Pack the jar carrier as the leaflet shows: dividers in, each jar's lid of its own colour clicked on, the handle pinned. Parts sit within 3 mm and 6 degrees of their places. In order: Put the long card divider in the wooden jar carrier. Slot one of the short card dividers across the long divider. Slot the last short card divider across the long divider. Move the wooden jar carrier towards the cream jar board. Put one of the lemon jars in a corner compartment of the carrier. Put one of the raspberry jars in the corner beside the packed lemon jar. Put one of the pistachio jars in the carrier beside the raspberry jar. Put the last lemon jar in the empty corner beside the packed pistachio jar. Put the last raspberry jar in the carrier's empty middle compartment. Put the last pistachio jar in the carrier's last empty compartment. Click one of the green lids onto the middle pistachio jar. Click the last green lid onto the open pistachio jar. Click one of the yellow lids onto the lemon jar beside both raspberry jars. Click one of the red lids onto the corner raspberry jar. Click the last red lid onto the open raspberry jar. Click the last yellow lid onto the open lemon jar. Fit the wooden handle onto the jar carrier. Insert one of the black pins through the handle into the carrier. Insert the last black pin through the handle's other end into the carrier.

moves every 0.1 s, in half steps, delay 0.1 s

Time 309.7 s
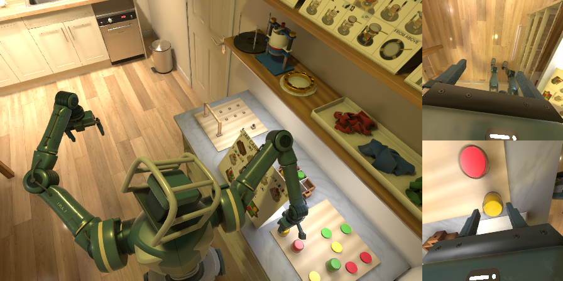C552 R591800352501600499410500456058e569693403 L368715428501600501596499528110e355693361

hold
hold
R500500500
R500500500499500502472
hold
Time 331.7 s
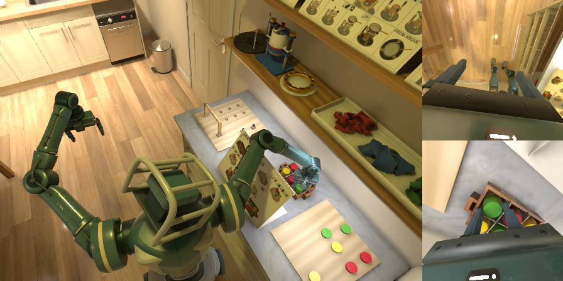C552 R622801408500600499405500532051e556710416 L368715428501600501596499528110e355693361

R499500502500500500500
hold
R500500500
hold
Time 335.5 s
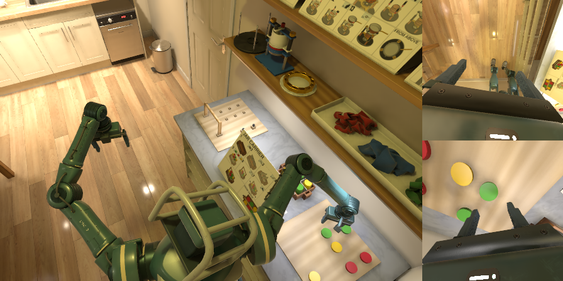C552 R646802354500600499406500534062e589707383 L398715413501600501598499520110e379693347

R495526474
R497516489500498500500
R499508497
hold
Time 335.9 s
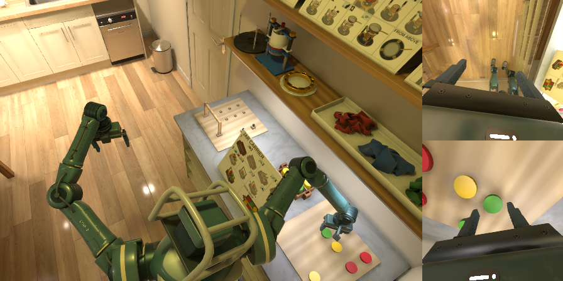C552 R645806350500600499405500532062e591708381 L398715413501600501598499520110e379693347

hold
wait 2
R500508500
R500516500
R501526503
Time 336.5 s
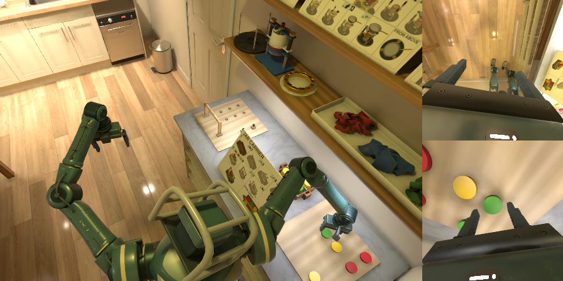C552 R645808350500600499405500532062e592709381 L398715413501600501598499520110e379693347

R501532503
R499530502
R500520500
R502510501
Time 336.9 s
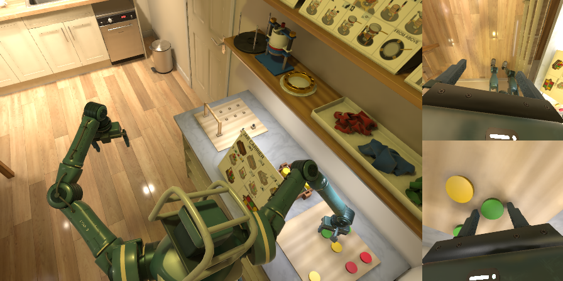C552 R645814350500600499405500532062e594712380 L398715413501600501598499520110e379693347

hold
hold
hold
R500500500500500500460
R500500500500500500460
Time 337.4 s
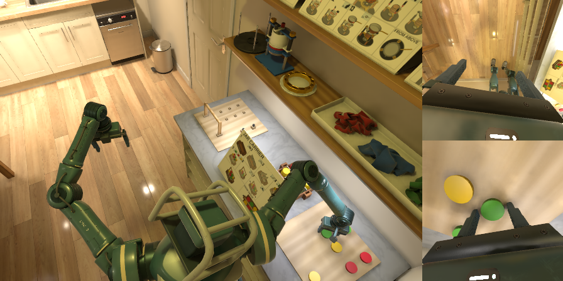C552 R645814351500600499405500532059e594712380 L398715413501600501598499520110e379693347

R500500500500500500460
R500500500500500500460
R500500500500500500490
R500500500500500500490
R499494502500500500490
R498482508
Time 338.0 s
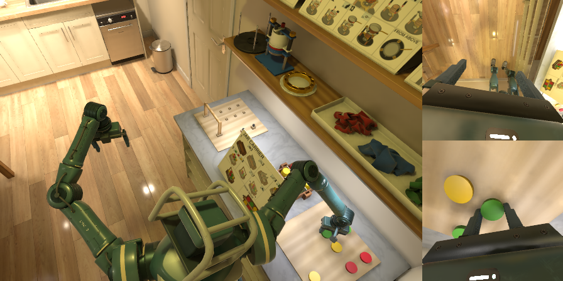C552 R645814351500600499405500532048e594712380 L398715413501600501598499520110e379693347

R493464524
R487446546
R482434566
R478432580
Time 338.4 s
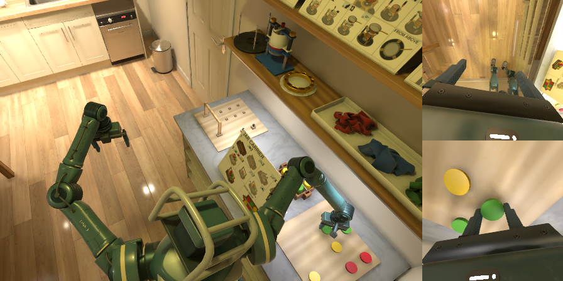C552 R643805357500600499405501532048e585706385 L398715413501600501598499520110e379693347

R476444591
R475460597
R476476604
R474490610502498501500
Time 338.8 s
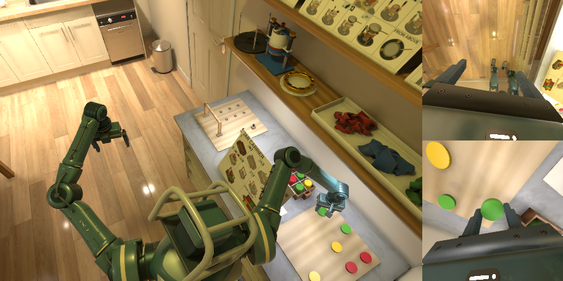C552 R638794377500600499405501532048e572703391 L398715413501600501598499520110e379693347

R472498614
R470502613
R470502613500500500500
R471500611
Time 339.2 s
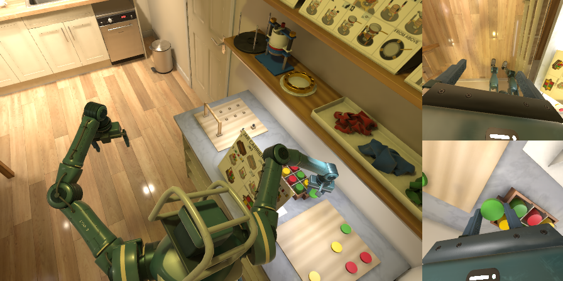C552 R633794397500600499405500531048e566706394 L398715413501600501598499520110e379693347

R473502605
R478504596
R483506576
R490508545
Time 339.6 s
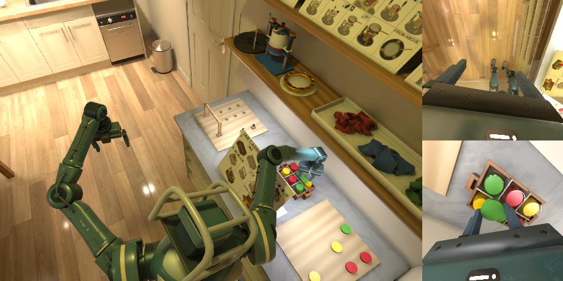C552 R628794419500600498405500531048e562712396 L398715413501600501598499520110e379693347

R494508518
R499504506
hold
hold
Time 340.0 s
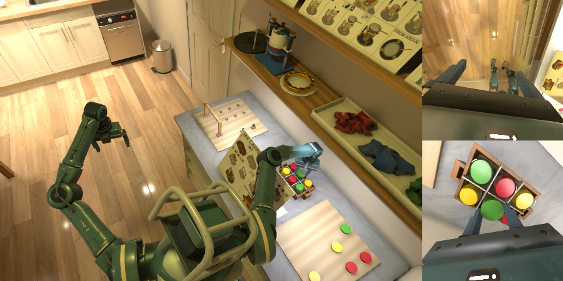C552 R626796426500600499405500532048e562715396 L398715413501600501598499520110e379693347

hold
R503500499
R506502501
R507504504
R507506504
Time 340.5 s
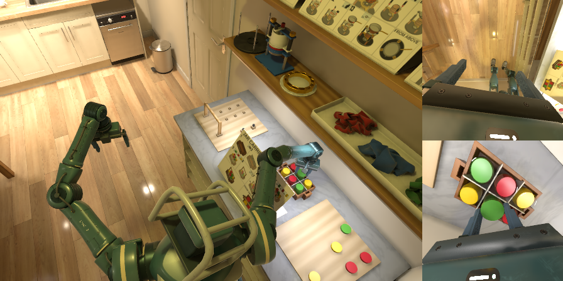C552 R627796426500600499405500532048e563715396 L398715413501600501598499520110e379693347

R507508504
R505510503
R502510501
R500512500
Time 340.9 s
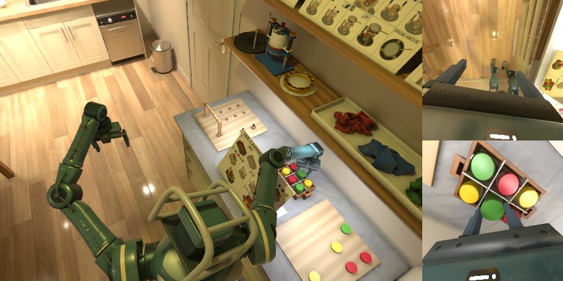C552 R628798427500600499405500531048e565717396 L398715413501600501598499520110e379693347

R500512500
R500514500
R500510500
R500502500
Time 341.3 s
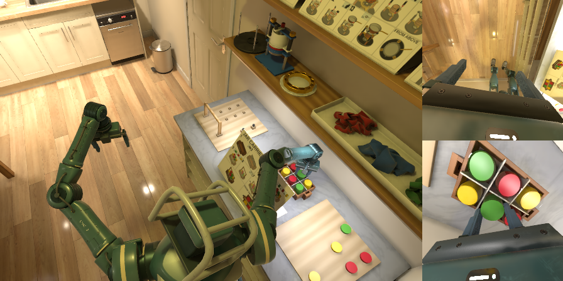C552 R628800427500600499405500531048e565718396 L398715413501600501598499520110e379693347

hold
R500500500
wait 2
R500500500500500500514
R500500500500500500508
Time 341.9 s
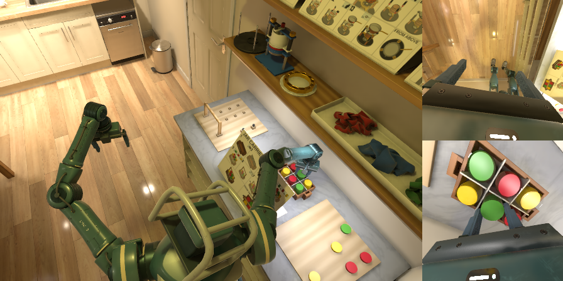C552 R628800427500600499405500532052e565718396 L398715413501600501598499520110e379693347

hold
hold
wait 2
R501488498
R503476495500500500506
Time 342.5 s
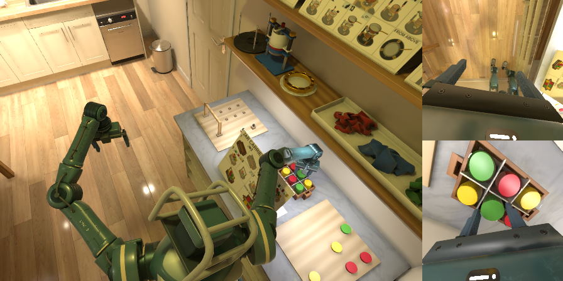C552 R628800427500600499405500532056e565718396 L398715413501600501598499520110e379693347

R511464481e504466498
R523460460
R540470436
R550484416
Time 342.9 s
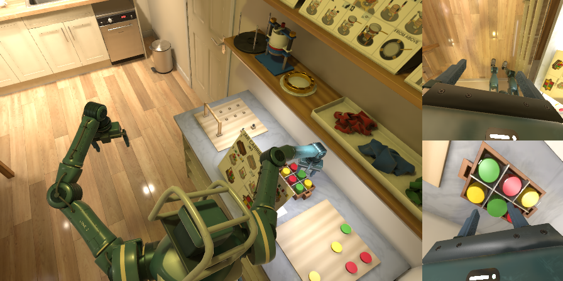C552 R631792421500600499405500531062e567711395 L398715413501600501598499520110e379692347

R558494406
R559498405
R559502405
R558504402
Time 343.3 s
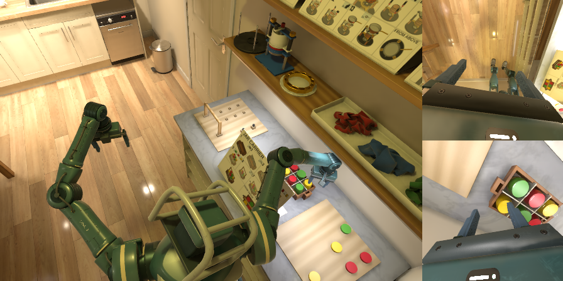C552 R643791401500600499405500532062e576708391 L398715413501600501598499520110e379693347

R558502402
R556500401
R556504401
R556510405
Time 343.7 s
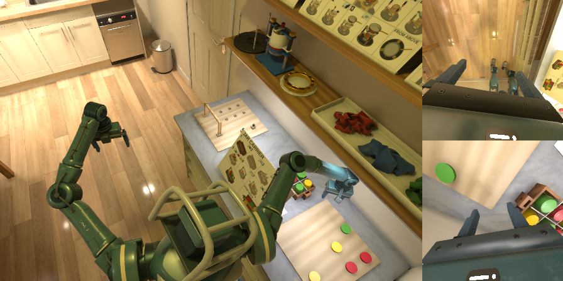C552 R654791383500600499405500532062e584708386 L398715413501600501598499520110e379693347

R555526412
R550542420
R542554429
R535556441
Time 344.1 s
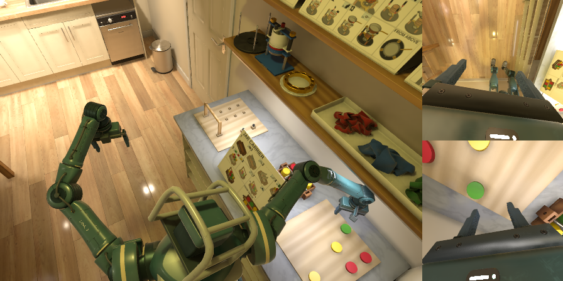C552 R666798363499600499405500532062e600714374 L398715413501600501598499520110e379693347

R522542462
R511526481
R504510493
hold
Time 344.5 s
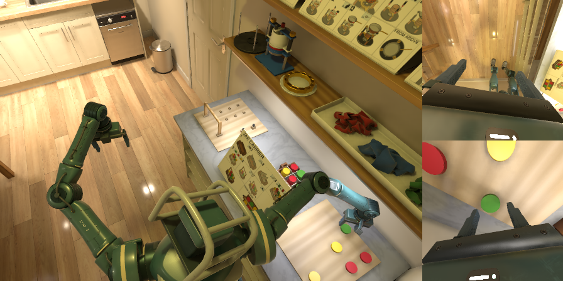C552 R670806355500600499405500531062e604718369 L398715413501600501598499520110e379692347

R500500500
hold
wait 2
R499500502
hold
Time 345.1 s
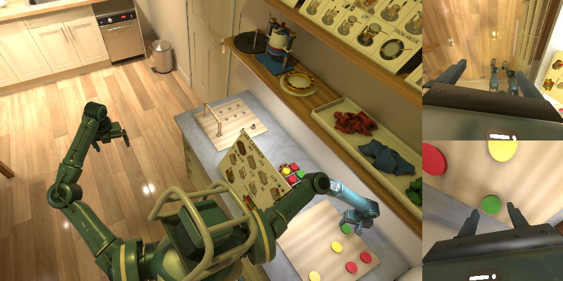C552 R670806355500600499405500532062e604718369 L398715413501600501598499520110e379692347

hold
hold
R501508498
R504516498
R505526499500502500500
